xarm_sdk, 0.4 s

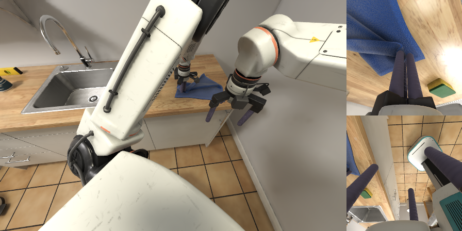R 431 53 1113, 0 0 -100, 0 -100 0, 116. L 599 349 944, -1 -1 -100, -96 -28 1, 9. Camera 113 45 1474, 45 35 -82, 62 -79 0
right.set_servo_cartesian([431.4, 53.3, 1112.5, 179.9, 0.1, 0.0])
right.set_gripper_position(850)
left.set_servo_cartesian([598.9, 349.2, 943.6, 179.6, -0.3, -74.0])
left.set_gripper_position(66)

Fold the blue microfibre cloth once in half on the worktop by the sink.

right.set_servo_cartesian([431.4, 53.1, 1112.5, 180.0, 0.1, 0.0])
left.set_servo_cartesian([598.5, 348.4, 941.5, 179.7, -0.3, -73.9])
left.set_gripper_position(293)
